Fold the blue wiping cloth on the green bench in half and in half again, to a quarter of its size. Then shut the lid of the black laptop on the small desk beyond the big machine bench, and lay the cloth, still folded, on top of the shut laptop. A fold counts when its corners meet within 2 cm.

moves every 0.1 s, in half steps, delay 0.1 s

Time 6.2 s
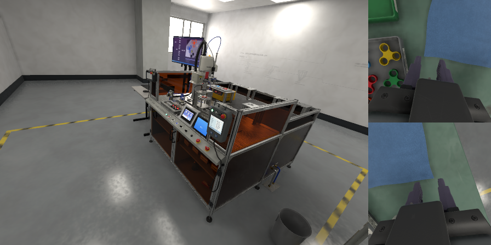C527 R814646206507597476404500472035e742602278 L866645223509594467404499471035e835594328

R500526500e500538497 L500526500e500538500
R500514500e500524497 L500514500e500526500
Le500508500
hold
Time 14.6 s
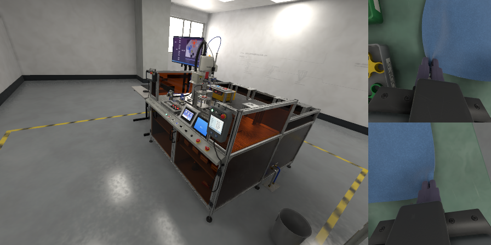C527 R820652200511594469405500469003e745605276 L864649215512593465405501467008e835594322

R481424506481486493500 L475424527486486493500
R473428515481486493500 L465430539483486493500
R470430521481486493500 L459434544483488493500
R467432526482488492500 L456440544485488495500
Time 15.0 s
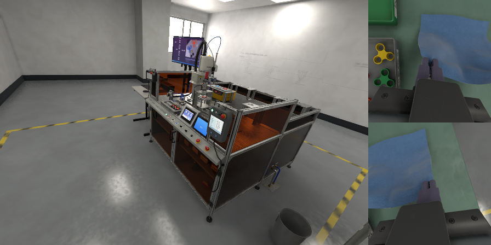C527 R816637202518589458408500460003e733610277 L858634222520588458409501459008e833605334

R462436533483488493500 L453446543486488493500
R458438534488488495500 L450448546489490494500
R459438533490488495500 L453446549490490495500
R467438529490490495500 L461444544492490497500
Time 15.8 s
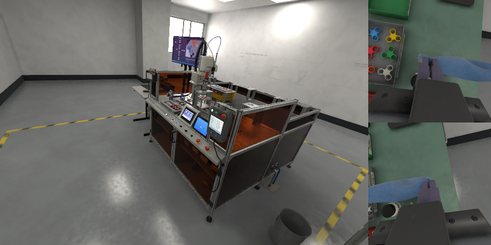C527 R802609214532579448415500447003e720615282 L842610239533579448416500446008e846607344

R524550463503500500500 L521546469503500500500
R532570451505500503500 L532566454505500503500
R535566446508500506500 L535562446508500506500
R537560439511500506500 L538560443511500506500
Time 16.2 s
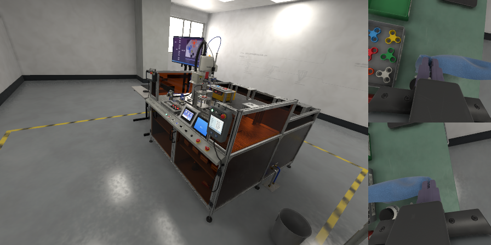C527 R808621205531582451416499446003e727614282 L847620231531582452416500445008e841607341

R540556436511500506500 L540558442511500506500
R538562440512500508500 L538558443512500508500
R532572448515500511500 L534562447514502509500
R516584473519504510500 L523572462516506510500
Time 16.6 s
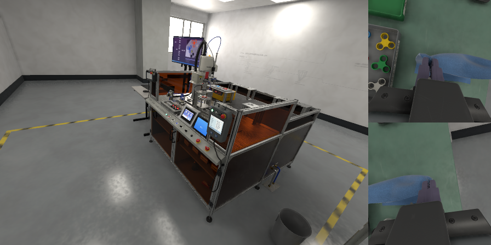C527 R815633193526587458416499446003e740607276 L854632220527587459416500445008e834601329

R500590500522510513500 L511582480519508513500
R484586524522512513500 L495584504520512511500
R476570537519512510500 L481576521520514511500
R470556545515510508500 L477562531516512510500
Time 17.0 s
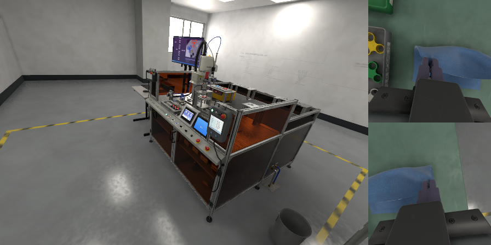C527 R814653195514595473412500453003e743606276 L855651218516595473412501452008e831595322

R471542543512508508500 L476546534512510508500
R483522526508506503500 L486526523510506505500
R497506508 L495508507504502502500
R502500499501500502500
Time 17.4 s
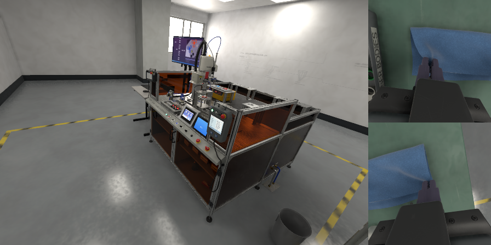C527 R810658202511597478410500457003e741608279 L852657223511597479410500457008e830597323

hold
R498500501500500500500
hold
hold
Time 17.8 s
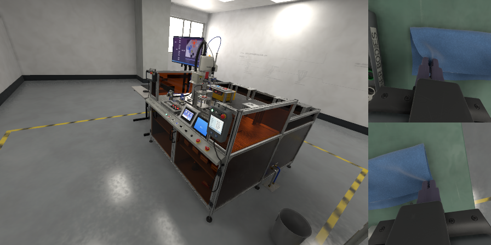C527 R810658201510597478410499457003e741608279 L852657223511597478410500457008e830597323

hold
R498510510500498500500 L497510515500498500500
R496520520499494498500 L494520529500496500500
R494524527499494498500 L492526539499494498500
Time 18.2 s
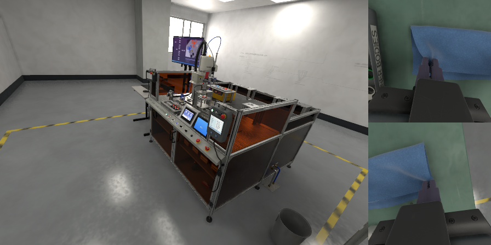C527 R809660203511597478411500455003e740609281 L851659226511597479411500455008e829600326

R497522524499494498500 L492524536497494500500
R499518520500494500500 L495522531498494501500
R496518520500494500500 L497518527500494500500
R494518518 L495518525499496498500
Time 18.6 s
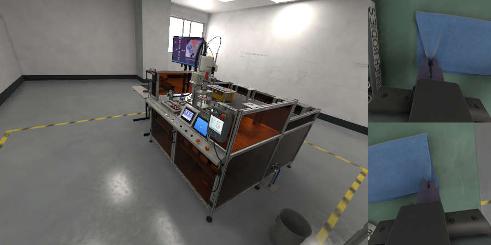C527 R809665208512597478413500451003e738612284 L850664233512597478413500451008e828606334

R496518517499496498515 L494516524499496498505
R499510511499498498509 L496510514
hold
hold
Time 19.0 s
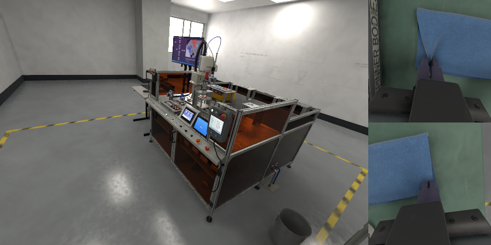C527 R808667210513596477413500450012e736614287 L849666236513596477414500450008e828609338

hold
L498500501501500502497
hold
L500500500500500500500
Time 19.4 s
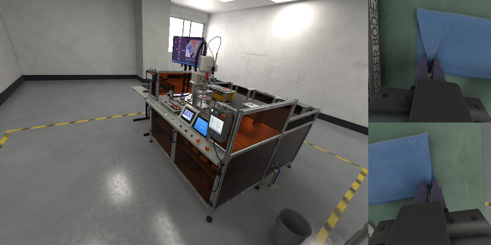C527 R808667210513596477413500450012e736614287 L849666236513597478414500450013e828608337

hold
hold
R499502498501500502516 L500500500500500500518
R493498498 L505498503
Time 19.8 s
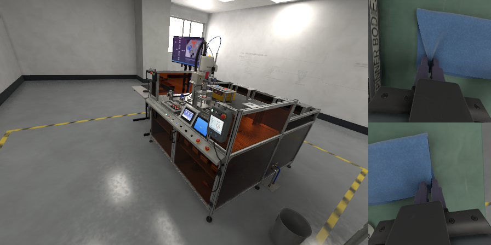C527 R808667210513597478413500450012e736613286 L849666236513597478414500450010e828608337

R488494495500500500528 L511494506500500500530
R486486493 L512488508
R489476494500500500531 L512476508500500500536
R493464492 L522446510
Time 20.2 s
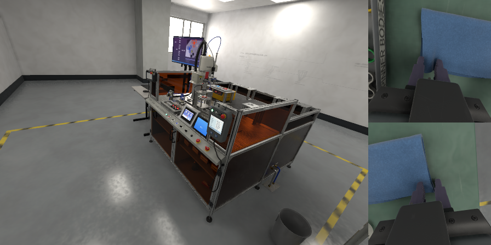C527 R805664209513597478413500450038e735614286 L852663237513597478414500450039e829609339

R496456495499500498506 L534422518500500500511
R499454496496500498500 L549424532
R500458497493500498500 L561438545
R502462499490500495500 L568456554499500498500
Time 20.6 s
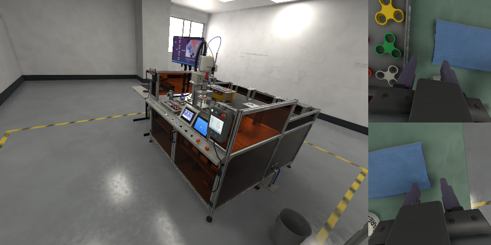C527 R805654208514596475413499450044e733614285 L862647244513597477414500450050e831611342

R504468499489500494500 L571472558499500498505
R503482500 L572484559
R502494499 L572492559
L570496556
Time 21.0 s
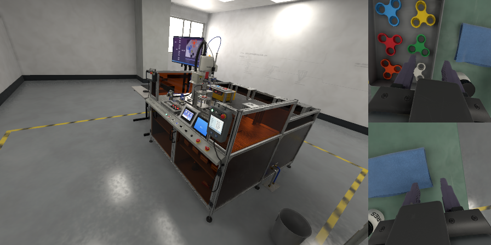C527 R805650208517594470413500450044e732615286 L880643258513596476414500450055e832614348

L561498553
L537500531
L514500509499500498504
hold
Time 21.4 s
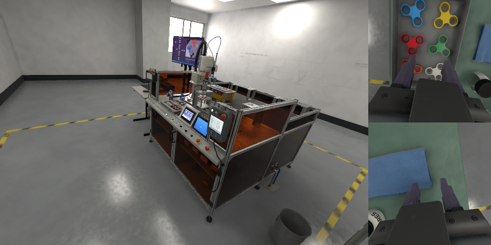C527 R806650208517594470413500450044e732615286 L886642264514596476414500450055e832615351

hold
hold
hold
hold
hold
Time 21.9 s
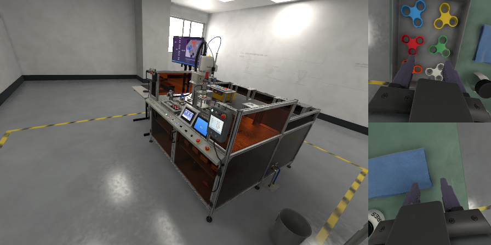C527 R805650208517594470413499450044e732615286 L886642264514596476414500450059e833615351

R515520490499498498500
R530540477497498497500 L500500500500500500503
R535548473496500498500 L500500500
R530550477496500498500
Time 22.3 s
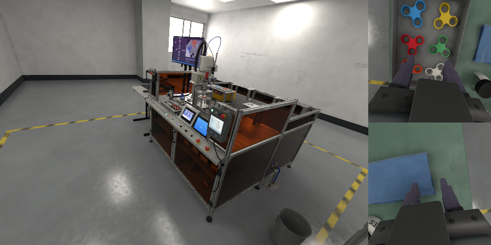C527 R810657204518593469414500449044e735613284 L886642264514596476414500450059e833615351

R518550484
R508544493499498498500 L500500500500500500494
R503536497 L500500500
R501528502499500498491
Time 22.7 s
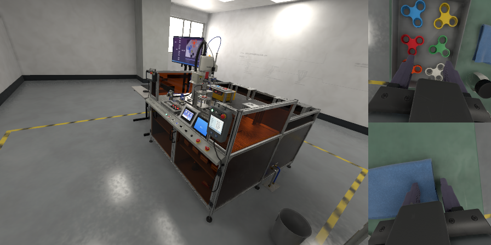C527 R813667202519593468414500449044e738611283 L886642264514596476414500450062e833615351

R504514505 L500500500500500500504
R507512508500500500483
R508512509
R504512507500500503490
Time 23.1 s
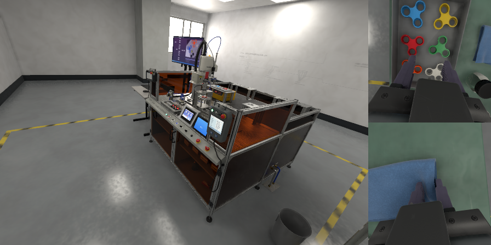C527 R815667202520592467414501449026e739611284 L886642264514596476414500450056e833615351

R505512509
R502512509500500503492
R506512510
R504510510501500502495
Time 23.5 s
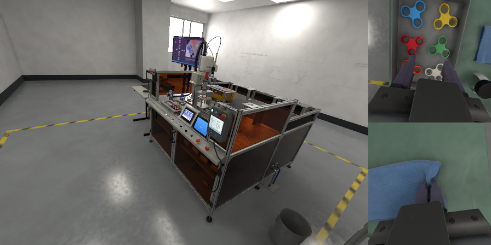C527 R816667203520592467414500449009e739611283 L886642264514596476414500450056e833615351

R502510509501500502495
hold
hold
hold
R502474509
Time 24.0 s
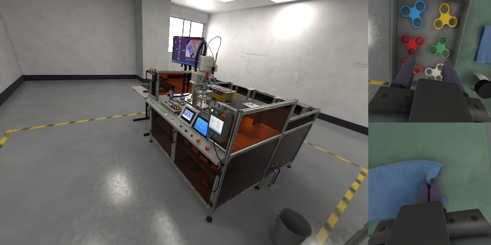C527 R817667204519592467414500449007e739611283 L886642264514596476414500450056e833615351

R506438513
R517420514
R529420518
R544432526
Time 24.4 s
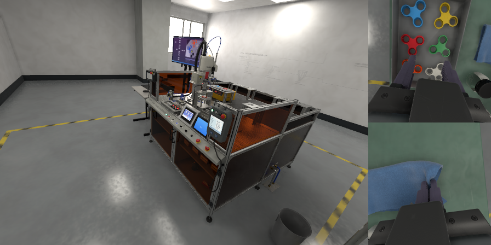C527 R819654206519593467414500449007e740610282 L886642264514596476414500450056e833615351

R559448534
R567470540
R571490542
R565518539
